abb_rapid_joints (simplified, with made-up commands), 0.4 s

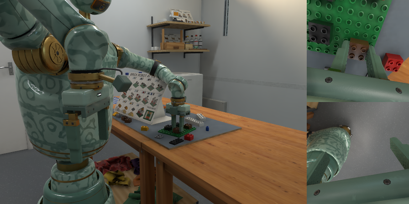R joints 13 137 -23 144 124 -50 46, 294 -373 205, 0 0 -100, 0 -100 0, 110. L joints 75 60 -89 120 -140 94 -84, 408 264 40, 0 0 -100, 88 -47 0, 30. Torso joints 257. Base. Camera 518 -784 386, -21 96 -20, 98 21 -1
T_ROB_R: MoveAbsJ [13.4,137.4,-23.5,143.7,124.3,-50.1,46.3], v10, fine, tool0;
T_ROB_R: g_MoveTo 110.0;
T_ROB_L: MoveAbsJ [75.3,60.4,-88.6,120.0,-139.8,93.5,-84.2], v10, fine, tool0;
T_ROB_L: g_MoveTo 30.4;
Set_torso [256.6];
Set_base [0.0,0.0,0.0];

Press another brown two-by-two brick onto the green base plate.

T_ROB_R: MoveAbsJ [13.2,137.4,-23.3,143.7,124.4,-50.1,46.3], v10, fine, tool0;
T_ROB_L: MoveAbsJ [74.4,59.9,-88.9,119.1,-140.3,92.5,-83.8], v10, fine, tool0;
T_ROB_L: g_MoveTo 20.5;
Set_base [-0.1,0.1,0.0];
